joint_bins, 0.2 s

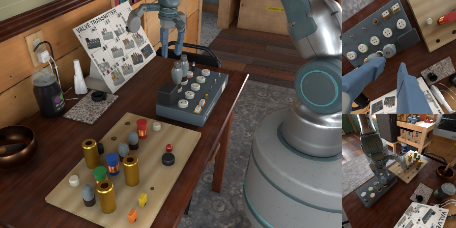R joints 14 35 94 3 49 18, 607 -128 210, 4 4 -100, 55 83 5, 34. Torso joints 184. Camera -32 693 696, 48 -64 -59, -80 -60 0

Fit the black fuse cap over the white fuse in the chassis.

111 124 137 129 122 146 96 128
